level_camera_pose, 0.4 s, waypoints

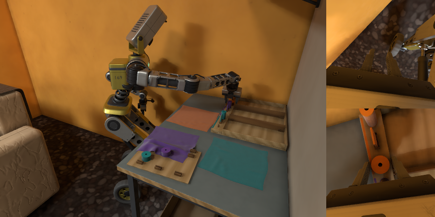R 444 538 1202, 20 91 37, 88 0 -48, 54. L -185 811 1546, -9 99 14, 14 15 -98, 30. Base. Camera 1321, 0 44 90, 100 1 0
R611635550520591537588500452054 L454703637491599514514515402030 B500500500

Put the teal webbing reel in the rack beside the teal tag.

R608617547520591537588500452060
